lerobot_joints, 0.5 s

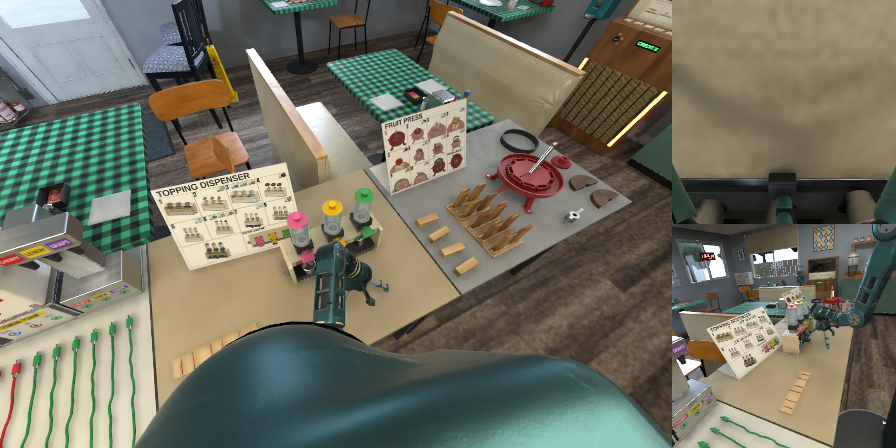R joints 27 8 87 -39 -94 -90, 359 -216 19, 3 0 -100, 49 87 1, 148, tips 0 -109 135, 94 54 138, -94 54 138. Torso joints 763. Base. Head -25 55. Camera 96 -31 847, 52 -24 -82, -42 -91 0
{"j1.pos": 26.7, "j2.pos": 7.7, "j3.pos": 87.0, "j4.pos": -39.3, "j5.pos": -94.1, "j6.pos": -90.2, "grip.pos": 100, "thumb_x.pos": 0.0, "thumb_y.pos": -108.8, "thumb_z.pos": 134.7, "index_x.pos": 94.0, "index_y.pos": 54.3, "index_z.pos": 137.6, "middle_x.pos": -93.9, "middle_y.pos": 54.2, "middle_z.pos": 137.7, "t1.pos": 763.3, "forward.pos": 0.0, "left.pos": 0.0, "turn_left.pos": 0.0, "pan.pos": -25.1, "tilt.pos": 54.9}

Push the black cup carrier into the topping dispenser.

{"j1.pos": 26.9, "j2.pos": 8.8, "j3.pos": 85.5, "j4.pos": -39.3, "j5.pos": -93.6, "j6.pos": -90.1, "grip.pos": 100, "thumb_x.pos": 0.0, "thumb_y.pos": -108.7, "thumb_z.pos": 135.1, "index_x.pos": 93.9, "index_y.pos": 54.9, "index_z.pos": 137.7, "middle_x.pos": -94.4, "middle_y.pos": 54.7, "middle_z.pos": 137.1, "t1.pos": 763.3, "forward.pos": 0.1, "left.pos": 0.0, "turn_left.pos": 0.0, "pan.pos": -25.1, "tilt.pos": 54.9}
